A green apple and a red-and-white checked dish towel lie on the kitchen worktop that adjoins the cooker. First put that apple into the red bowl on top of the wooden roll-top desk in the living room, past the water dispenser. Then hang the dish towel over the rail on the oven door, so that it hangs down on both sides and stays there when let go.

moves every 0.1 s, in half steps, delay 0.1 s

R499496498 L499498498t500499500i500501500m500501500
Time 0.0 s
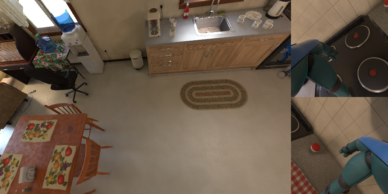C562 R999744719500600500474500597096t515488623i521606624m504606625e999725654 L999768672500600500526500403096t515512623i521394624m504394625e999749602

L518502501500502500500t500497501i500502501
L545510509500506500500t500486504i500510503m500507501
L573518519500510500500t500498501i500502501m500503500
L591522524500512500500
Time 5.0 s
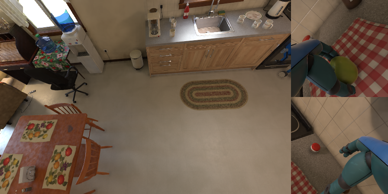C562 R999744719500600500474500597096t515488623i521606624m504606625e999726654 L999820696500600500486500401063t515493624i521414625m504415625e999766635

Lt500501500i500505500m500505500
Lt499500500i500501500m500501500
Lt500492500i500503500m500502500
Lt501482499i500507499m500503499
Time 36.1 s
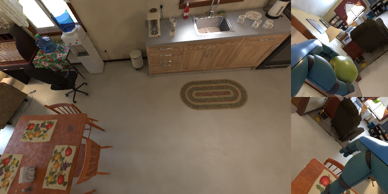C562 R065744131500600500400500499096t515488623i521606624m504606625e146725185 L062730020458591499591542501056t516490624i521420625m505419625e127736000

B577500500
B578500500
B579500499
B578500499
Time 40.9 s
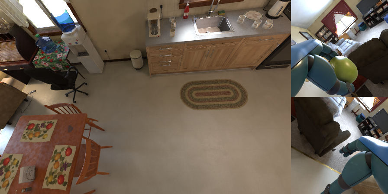C562 R000743163500600500403500523096t515488623i521606624m504606625e000725197 L000730056459591510588542479056t516490624i521420625m505419625e000736000

B553497431
B557496426
B559496424
B561496420
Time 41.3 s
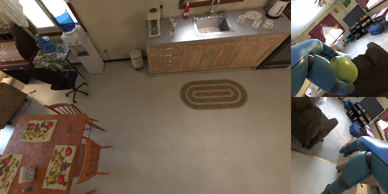C562 R000744193500600500410500543096t515488623i521606624m504606625e000725207 L000731095462591518582542461056t516490624i521420625m505419625e000736003

B563495418
B566494415
B566495414
B567495412
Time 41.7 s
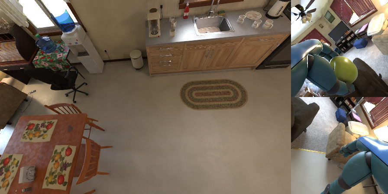C562 R000744227500600500423500564096t515488623i521606624m504606625e000725217 L000731144467591527570542442056t516490624i521420625m505419625e000736048

B568495412
B567494412
B567494412
B566495414
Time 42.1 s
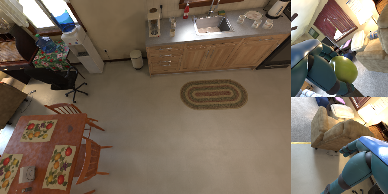C562 R000744258500600500442500581096t515488623i521606624m504606625e000725223 L000731197475591534553542426056t516490624i521420625m505419625e000736103

B565495416
B562495419
B561495421
B557496425
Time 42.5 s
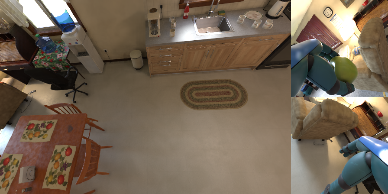C562 R000744283500600500463500593096t515488623i521606624m504606625e000725227 L000731245484591539534542416056t516490624i521420625m505419625e000736158

B554497429
B552497432
B548497437
B543497443
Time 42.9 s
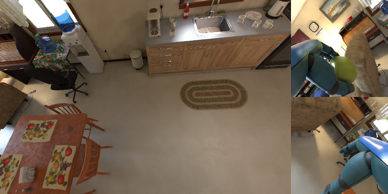C562 R000744297500600500481500598096t515488623i521606624m504606625e000725227 L000731280492591541517542411056t516490624i521420625m505419625e000736204

B539498449
B535499456
B529499462
B524499468
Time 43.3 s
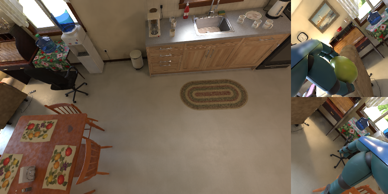C562 R000744305500600500495500600096t515488623i521606624m504606625e000725225 L000731303497591542504542409056t516490624i521420625m505419625e000736235

B518500476
B514500482
B508500489
B504500496
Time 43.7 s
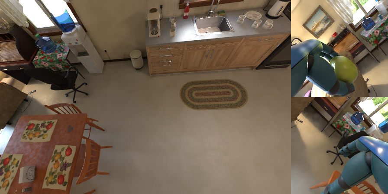C562 R000744307500600500500500600096t515488623i521606624m504606625e000725224 L000731311500591542499542409056t516490624i521420625m505419625e000736247

B505500500
B511499501
B519499500
B527499500
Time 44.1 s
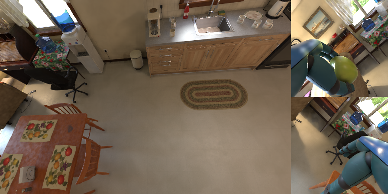C562 R000743309500600500500500600096t515488623i521606624m504606625e000725229 L000730313500590543499543410056t516490624i521420625m505419625e000736251

B535498501
Lt499477497i500513499m500508499 B541498501
B547498501
B553498501
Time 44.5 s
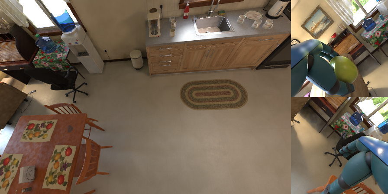C562 R000744328500600500500500600096t515488623i521606624m504606625e001725246 L000731331500591542500542409056t514490624i521420626m504418626e000736267

B558497501
B562497500
Lt502478497 B567496500
B571496501
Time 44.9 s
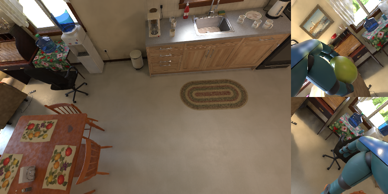C562 R000743353500600500500500600096t515488623i521606624m504606625e002725271 L000730356500591542500542409056t514490624i521420626m504418626e000736293

B574497501
B575497501
B576496501
B574496501
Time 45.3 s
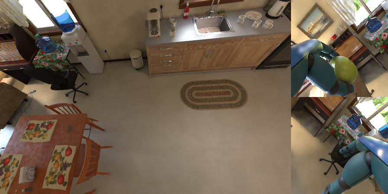C562 R000744385500600500500500600096t515488623i521606624m504606625e004725303 L000731388500591542500542409056t514490624i521420626m504419626e000736323

B575497501
Lt503477497 B573497501
B570496501
B567496501
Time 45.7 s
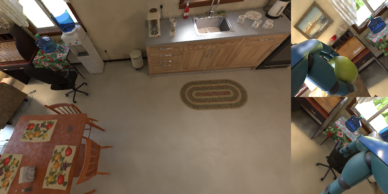C562 R000744415500600500500500600096t515488623i521606624m504606625e005725333 L000731418500591542500542409056t516490624i521420626m504419626e000736354

B564497501
B561498501
B555498501
B548497500
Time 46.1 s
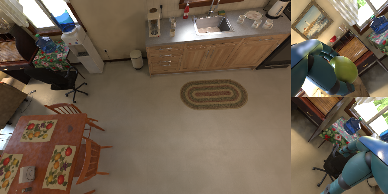C562 R000744441500600500499500600096t515488623i521606624m504606625e006725359 L000731444499591542500542409056t516490624i521420626m504419626e000736379

B542498500
B536498501
B528499501
B520499500
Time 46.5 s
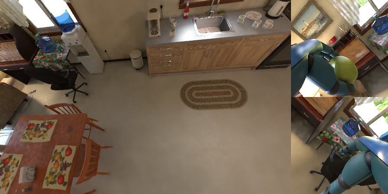C562 R000744457500600499499501600096t515488623i521606624m504606625e006725375 L000731459499591542501542409056t516490624i521420626m504419626e000736394

B514499500
hold
hold
hold
